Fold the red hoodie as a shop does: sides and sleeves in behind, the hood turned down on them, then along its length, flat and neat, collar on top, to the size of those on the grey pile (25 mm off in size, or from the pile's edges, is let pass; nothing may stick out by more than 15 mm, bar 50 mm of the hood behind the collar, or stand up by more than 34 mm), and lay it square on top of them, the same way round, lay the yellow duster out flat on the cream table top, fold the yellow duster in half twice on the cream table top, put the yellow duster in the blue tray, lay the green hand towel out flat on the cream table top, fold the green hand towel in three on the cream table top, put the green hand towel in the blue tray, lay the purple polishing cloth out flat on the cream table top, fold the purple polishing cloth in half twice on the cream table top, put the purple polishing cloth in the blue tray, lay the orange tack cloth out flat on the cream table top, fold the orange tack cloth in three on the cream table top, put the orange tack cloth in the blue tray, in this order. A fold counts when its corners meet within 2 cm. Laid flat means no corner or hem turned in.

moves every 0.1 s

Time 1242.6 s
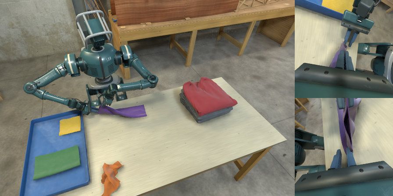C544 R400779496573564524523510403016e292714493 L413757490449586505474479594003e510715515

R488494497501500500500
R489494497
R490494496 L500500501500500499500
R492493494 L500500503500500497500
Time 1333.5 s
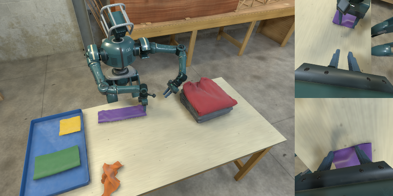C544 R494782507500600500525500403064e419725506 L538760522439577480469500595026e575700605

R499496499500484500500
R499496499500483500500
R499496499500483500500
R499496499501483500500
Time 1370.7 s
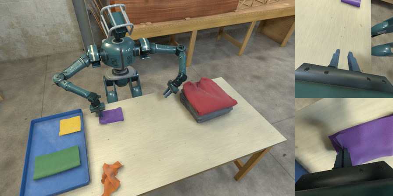C544 R408782485512599502598488517003e335712516 L538760522439577480469500595026e575701606

R500501500500500500495
R500500500
hold
hold
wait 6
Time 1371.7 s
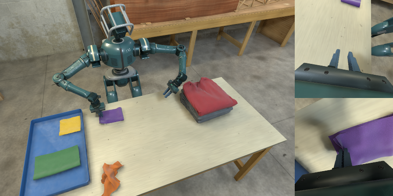C544 R408783485512599502598488517003e335712516 L538760522439577480469500595026e575701606

R501496501501500495500
R501491501502500490500
R501489501502500488500
R501489500502500487500
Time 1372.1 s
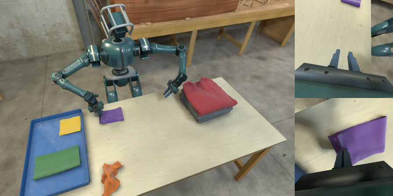C544 R409779485526596505595474516003e332711519 L538760522439577480469500595026e575701606

R499491500502500487500
R496493500502500487500
R494493500502500486500
R494494500502500487500
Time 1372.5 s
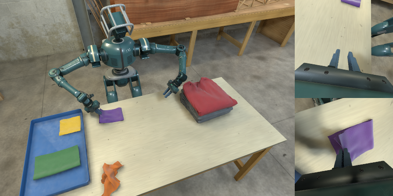C544 R407775485545589508588454515003e326708526 L538760522439577480469500595026e575701606

R495500500502500490500
R496507499501500492500
R497510499501500493500
R497510499501500494500
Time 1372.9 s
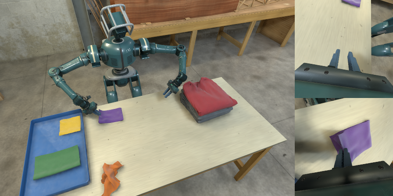C544 R405778485556582510581443514003e324708529 L538760522439577480469500595026e575701606

R497510500501500495500
R497509500501500495500
R498505499500500497500
hold
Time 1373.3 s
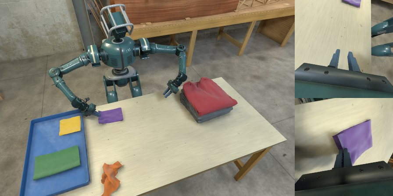C544 R404781485560579510578439514003e323709529 L538760522439577480469500595026e575701606

R500500500
hold
R500500501500500500514
R501499501500500501513
R501499500500500502500
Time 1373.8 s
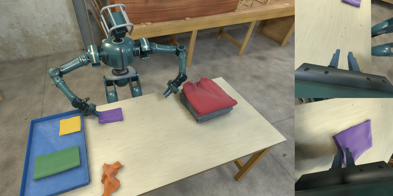C544 R404781485560580510578439514016e323709529 L538760522439577480469500595026e575701606

R502498500500500503500
R502497501500500503500
R502497501499500503500
R502498500499500503504
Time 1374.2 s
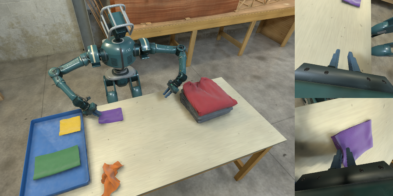C544 R405780485556582510581443514016e324709529 L538760522439577480469500595026e575701606

R499500500499500507500
R497502500499499511500
R496502499498500513500
R495502499498500514500
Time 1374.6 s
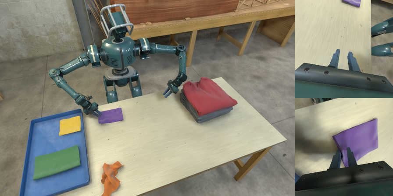C544 R404780485543590508588456516020e325709527 L538761522439577480469500595026e575701606

R495502499498500514500
R495502499498500513500
R493502498498500513500e507498491
R492502498498500513500
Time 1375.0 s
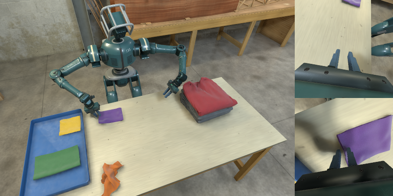C544 R401781484524597505596476517020e328709523 L538760522439577480469500595026e575701605

R492502499498500512500
R492502500498500511500
R491501500498500509500
R492500500499500506500
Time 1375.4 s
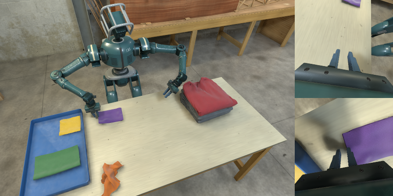C544 R398782484508600501598492517020e331709520 L538761522439577480469500595026e575700605

R495495499
R497491499
R498489499
R499488500
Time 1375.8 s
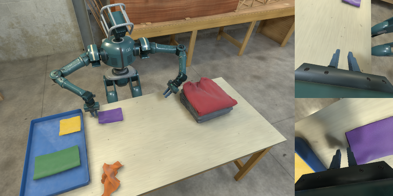C544 R396779484505600501598495517020e330708521 L538760522439577480469500595026e575700605

R499488500
R499488499
R499488500501500499500
R499488500501500497500
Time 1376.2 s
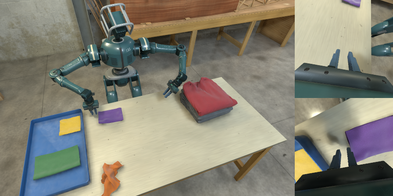C544 R395773483506600501598494517020e329706521 L538761522439577480469500595026e575700605

R499488501500500496500
R499487501500500496500
R500487502501500496500
R501488502501500497500
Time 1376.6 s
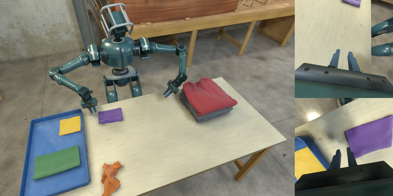C544 R395768484512599502598488517020e326704524 L538760522439577480469500595026e575700605

R501493501
R500497500500500499500
hold
hold
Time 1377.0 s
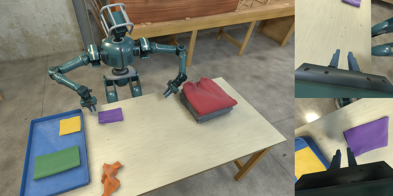C544 R395765484514599502598486517020e326703525 L538760522439577480469500595026e575700605

R518500501500499503515
R536499503499498506500
R543498504499498506500
R543497505499498506500e535508467
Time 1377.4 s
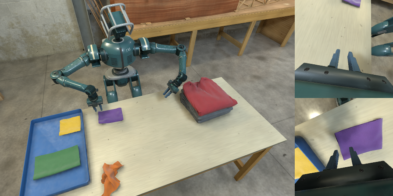C544 R408765485507600502598492519035e335707515 L538761522439577480469500595026e575700605

R542497506499497506500
R542499506499497506511
R541506506499499505500
R538513506499499503500
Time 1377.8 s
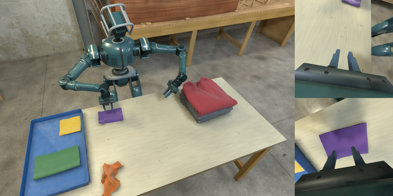C544 R427765488498600500597502522046e354711502 L538760522439577480469500595026e575701605

R538516506500499502500
R540517506499499503500
R538516505499499503500
R534515504499499502500
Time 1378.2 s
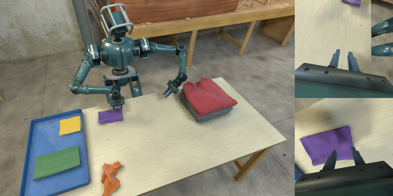C544 R444773491494600499597506524046e372716497 L538761522439577480469500595026e575701605

R520510502
R506503501500500500500
hold
hold
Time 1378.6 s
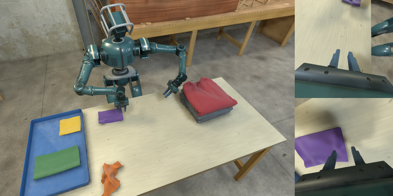C544 R449775492493600499597508524046e378717496 L538760522439577480469500595026e575701605

R498508501500500499503
R496517502
R496520502499500500496
R497517502
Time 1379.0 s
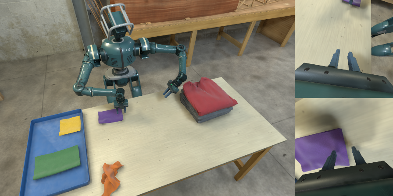C544 R448781492493600498597507524048e377720497 L538760522439577480469500595026e575701605

R498510502
hold
hold
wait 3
R500501500
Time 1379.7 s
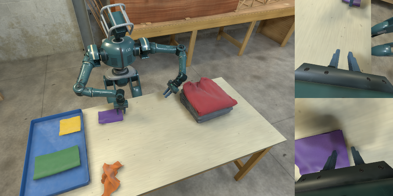C544 R447783493493600498597507524044e376721498 L538760522439577480469500595026e575701605

R500504499
R500506500
R500505500
R499506500
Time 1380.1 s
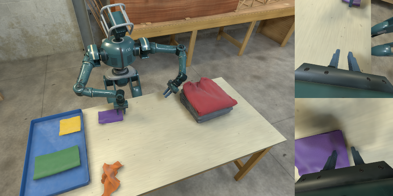C544 R447784493494600498597507524044e376721498 L538760522439577480469500595026e575701605

hold
hold
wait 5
R499506500500500501496
R498506500
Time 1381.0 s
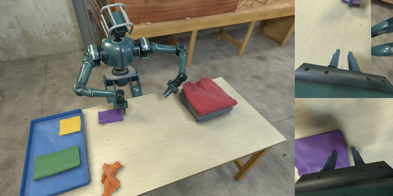C544 R447784493494600498597506524043e376721498 L538760522439577480469500595026e575701605

R497505500500500501494
R495505500
R495506500500500502496
R495506499
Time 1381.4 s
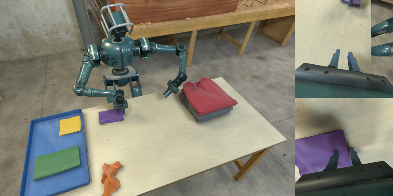C544 R447784492494600498597507524034e376721498 L538760522439577480469500595026e575701605

R495506499500500502495
R494506499
R494506500500500502493
R494506499
